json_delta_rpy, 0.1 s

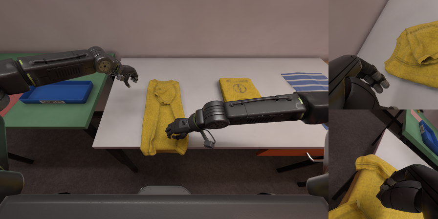R 342 -57 882, 0 0 -100, 18 98 0, 1, tips 21 60 89, 18 73 106, 3 73 105, -11 73 103, -23 75 92. L 600 161 942, 1 0 -100, -82 57 0, 30, tips 13 -18 105, 17 -60 106, 4 -61 105, -11 -61 102, -23 -63 92. Base. Head 0 54. Camera 127 0 1383, 58 0 -81, 0 -100 0

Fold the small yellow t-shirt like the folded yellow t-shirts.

{"right": {"grip": 0.33, "thumb": {"thumb_x": 3.6, "thumb_y": -2.3, "thumb_z": 0.7}}}
